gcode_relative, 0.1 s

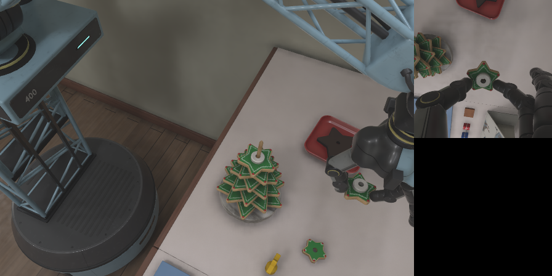R 900 -8 198, 0 0 -100, 100 7 1, 38, tips 0 -32 176, 30 97 176, 0 29 178, -30 98 175. Camera 746 -380 759, -23 54 -81, 92 39 0

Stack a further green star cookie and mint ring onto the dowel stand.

G91 G1 X-10.5 Y-0.6 Z17.0 A0.1 B0.2 C0.3 S23.7
